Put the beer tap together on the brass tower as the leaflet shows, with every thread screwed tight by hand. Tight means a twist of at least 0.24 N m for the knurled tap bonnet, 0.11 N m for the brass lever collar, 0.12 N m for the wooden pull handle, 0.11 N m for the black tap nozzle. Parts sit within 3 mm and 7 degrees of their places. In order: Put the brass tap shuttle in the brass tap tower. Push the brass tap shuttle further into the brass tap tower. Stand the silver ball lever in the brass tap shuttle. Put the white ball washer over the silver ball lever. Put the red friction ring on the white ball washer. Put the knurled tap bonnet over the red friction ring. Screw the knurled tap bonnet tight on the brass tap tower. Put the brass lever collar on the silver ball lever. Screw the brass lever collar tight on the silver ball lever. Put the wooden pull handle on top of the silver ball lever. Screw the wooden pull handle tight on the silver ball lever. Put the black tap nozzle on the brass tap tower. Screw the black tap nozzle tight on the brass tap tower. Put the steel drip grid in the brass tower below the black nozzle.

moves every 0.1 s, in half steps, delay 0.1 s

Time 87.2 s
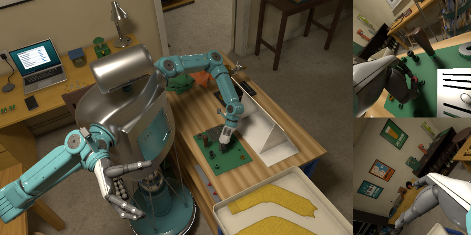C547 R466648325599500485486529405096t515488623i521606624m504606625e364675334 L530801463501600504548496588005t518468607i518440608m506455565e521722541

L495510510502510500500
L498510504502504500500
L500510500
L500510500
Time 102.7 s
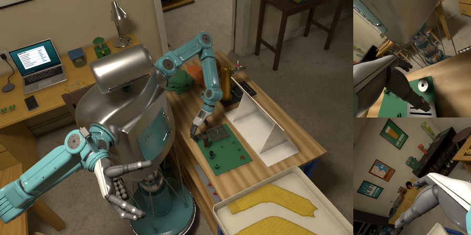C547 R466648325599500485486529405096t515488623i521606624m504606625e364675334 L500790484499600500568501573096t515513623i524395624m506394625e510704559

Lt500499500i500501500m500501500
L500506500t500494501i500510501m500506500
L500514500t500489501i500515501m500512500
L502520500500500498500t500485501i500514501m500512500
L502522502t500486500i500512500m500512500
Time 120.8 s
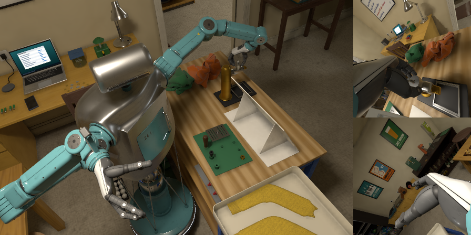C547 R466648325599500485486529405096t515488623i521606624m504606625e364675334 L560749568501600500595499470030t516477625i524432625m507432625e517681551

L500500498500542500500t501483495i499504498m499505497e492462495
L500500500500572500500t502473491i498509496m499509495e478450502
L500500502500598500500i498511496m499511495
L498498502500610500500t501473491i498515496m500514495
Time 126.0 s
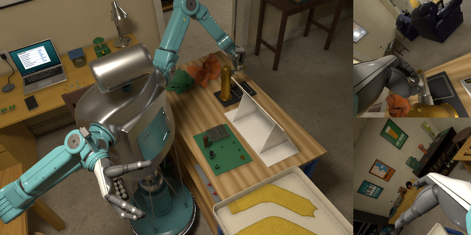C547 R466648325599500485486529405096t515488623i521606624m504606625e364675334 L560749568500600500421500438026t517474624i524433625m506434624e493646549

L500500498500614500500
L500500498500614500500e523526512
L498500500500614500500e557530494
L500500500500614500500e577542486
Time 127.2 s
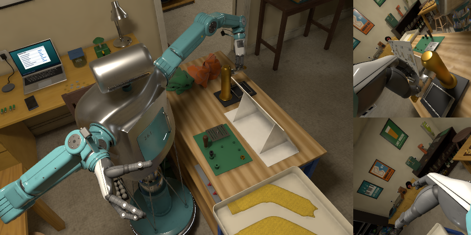C547 R466648324599500485486529405096t515488623i521606624m504606625e364675334 L560749568500600500493500600026t515474624i524432625m506433625e516673549

hold
hold
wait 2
Le487498513
Le478500522
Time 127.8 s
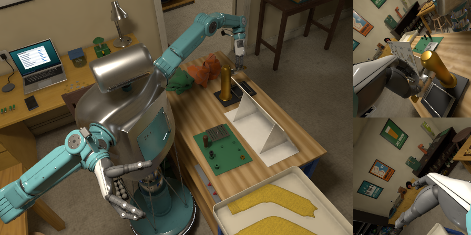C547 R466648325599500485486529405096t515488623i521606624m504606625e364675334 L560749568501600500494500600026t515474624i524432625m506433625e516673549

Lt501478493i499513496m500511495e478502520
Lt500491498i499505499m500505498
L498500500t500501500i500499500m500500501
L498500500500494502500t501501500m500499500
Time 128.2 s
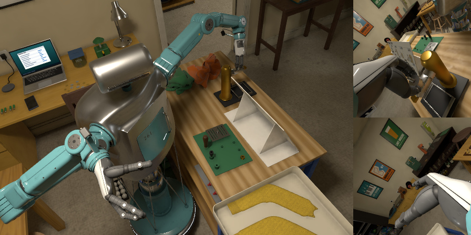C547 R466648324599500485486529405096t515488623i521606624m504606625e364675334 L560749568501600500494500600027t514474624i524432625m506432625e512674553

L498500500500488502500t501502500i500498500m500499500
L498500500500472500500t501502500i500498500m500498499
L500500498500454500500t501505500i500496500m500496500
L500500498500428500500t500507500i500493500m500493500
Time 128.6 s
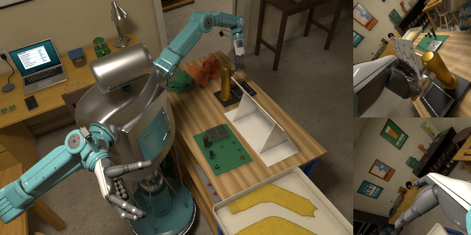C547 R466648325599500485486529405096t515488623i521606624m504606625e364675334 L560749568500600500480500598033t515477624i524429625m506429625e511671553

L502500498500408500500i500495500
L500498498500400500500m500497500
L500498500500398500500e470430474
L500498500500398500500
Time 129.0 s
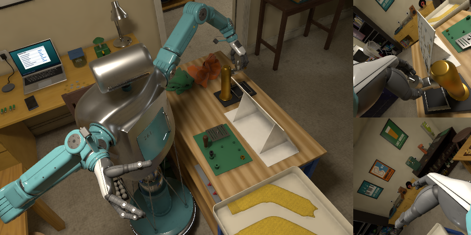C547 R466648325599500485486529405096t515488623i521606624m504606625e364675334 L560749568500600500424500565044t515483624i524423626m506423625e505658551

L500500500500400500500
L498500500500422500500
L498500500500448500500
L502500500500464500500
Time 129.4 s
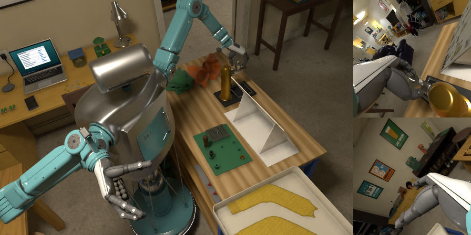C547 R466648325599500485486529405096t515488623i521606624m504606625e364675334 L560749568500600500400500507045t515483624i524423626m506423625e498648547

L502500500500468500500
L500500500502468500500
L498500500500468500500e425536567
L498502500500456502500e420560576
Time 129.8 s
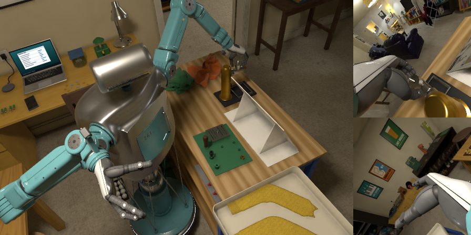C547 R466648324599500485486529405096t515488623i521606624m504606625e364675334 L560749568500600500402500482045t515483624i524423626m506423625e491647551

L500502500500438502500
L504498500502424498500
L504498500502412498500e528522506
L502498500502404500500
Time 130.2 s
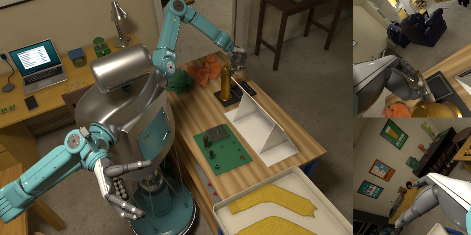C547 R466648325599500485486529405096t515488623i521606624m504606625e364675334 L560749567501600499421500439045t515483624i524423626m506423625e481658563

L500500502502398502500
L500502502500396502500
L500502502500398500500
L500502500500398502500
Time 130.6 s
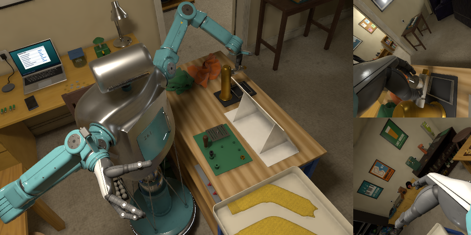C547 R466648325599500485486529405096t515488623i521606624m504606625e364675334 L560749568501600499483499401045t515483624i524423626m506423625e492665562

L500502500500398502500e558590498
L500502500500402502500
L498502502502430502500e532568494
L498502502502460502500
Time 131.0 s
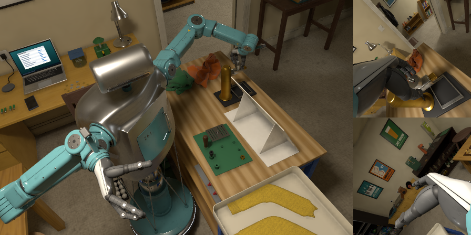C547 R466648325599500485486529405096t515488623i521606624m504606625e364675334 L561749567501600499552499414045t515483624i524423626m506423625e504682562

L498500502500476500500
L500502500500480500500
L500500500500480500500e510530497
L500502500500478500500e510516495
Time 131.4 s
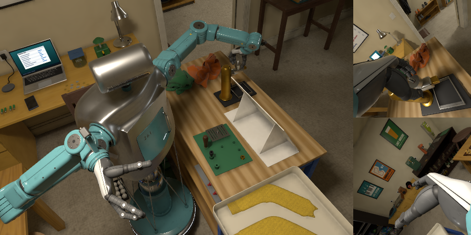C547 R466648325599500485486529405096t515488623i521606624m504606625e364675334 L560749567501600500567499426045t515483624i524423626m506423625e507690561

L498500502500478500500e513498493
L498500502500480502500
L500500500500480500500
L500500500500462500500e530454472
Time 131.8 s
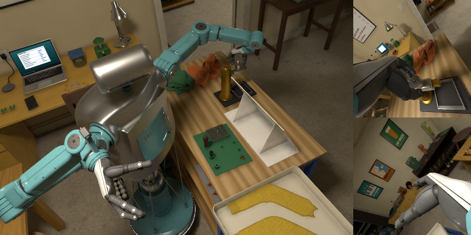C547 R466648325599500485486529405096t515488623i521606624m504606625e364675334 L560749568500600500578500437045t515483624i524423626m506423625e509690560

L500500500500432500500e546440451
L502498498500422500500e552460446
L504500498500438500500
L502500500500462500500
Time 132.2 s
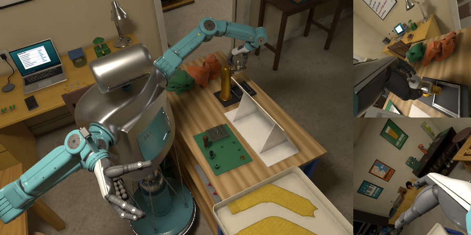C547 R466648324599500485486529405096t515488623i521606624m504606625e364675334 L560749568500600500598500478045t515483624i524423626m506423625e517681551

L500500502500484500500
hold
hold
hold
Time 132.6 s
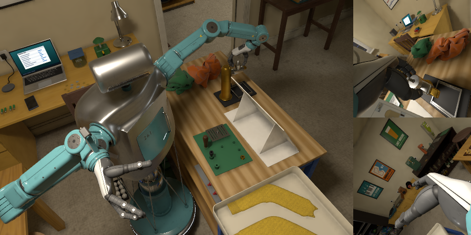C547 R466648325599500485486529405096t515488623i521606624m504606625e364675334 L561749568500600500599500489045t515483624i524423626m506423625e520682549

L498500500t500497501i500503500m500502500
Lt500492501i500508500m500508500
L498500500500502500500t500488500i500513500m500512500
L500500500500506500500t500488500i500512500m500512500
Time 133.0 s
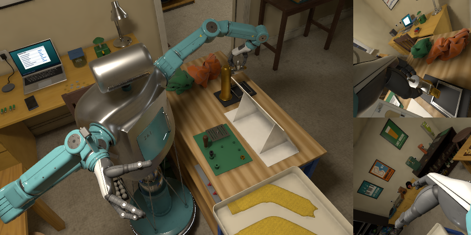C547 R466648325599500485486529405096t515488623i521606624m504606625e364675334 L560749568500600500599500489036t515479625i524428626m506428625e519682549

L500500500500520500500t501493498i499503499m500502499
L502500500500542500500t502483495i498506497m500506496e486476505
L502502500500574500500t503473490i498511495m500510494
L500500500500600500500t502473490i498514496m500512495
